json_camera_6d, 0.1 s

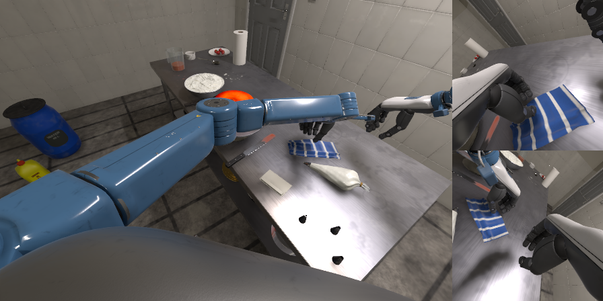R 645 -82 761, 0 67 74, -45 -66 60, 29, tips 22 42 176, 30 93 178, 6 92 178, -17 93 173, -39 96 155. L 428 -73 864, 1 66 75, -10 74 -66, 26, tips 21 -43 177, 29 -90 178, 6 -90 178, -18 -91 173, -39 -94 155. Camera 652, 0 -67 -75
{"right": {"position": [0.645, -0.082, 0.761], "rotation": [-0.893, 0.338, -0.298, -0.450, -0.663, 0.598], "gripper": 0.029, "thumb": [0.022, 0.042, 0.176], "index": [0.030, 0.093, 0.178], "middle": [0.006, 0.092, 0.178], "ring": [-0.017, 0.093, 0.173], "little": [-0.039, 0.096, 0.155]}, "left": {"position": [0.428, -0.073, 0.864], "rotation": [0.995, 0.070, -0.070, -0.099, 0.744, -0.661], "gripper": 0.026, "thumb": [0.021, -0.043, 0.177], "index": [0.029, -0.090, 0.178], "middle": [0.006, -0.090, 0.178], "ring": [-0.018, -0.091, 0.173], "little": [-0.039, -0.094, 0.155]}}

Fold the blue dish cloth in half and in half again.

{"right": {"position": [0.653, -0.079, 0.758], "rotation": [-0.955, 0.223, -0.197, -0.297, -0.710, 0.639], "gripper": 0.030, "thumb": [0.022, 0.041, 0.176], "index": [0.030, 0.092, 0.178], "middle": [0.006, 0.092, 0.178], "ring": [-0.017, 0.093, 0.173], "little": [-0.039, 0.096, 0.155]}, "left": {"position": [0.431, -0.064, 0.873], "rotation": [0.995, 0.064, -0.070, -0.094, 0.748, -0.657], "gripper": 0.026, "thumb": [0.022, -0.042, 0.177], "index": [0.030, -0.091, 0.178], "middle": [0.005, -0.091, 0.178], "ring": [-0.018, -0.090, 0.173], "little": [-0.039, -0.094, 0.155]}}
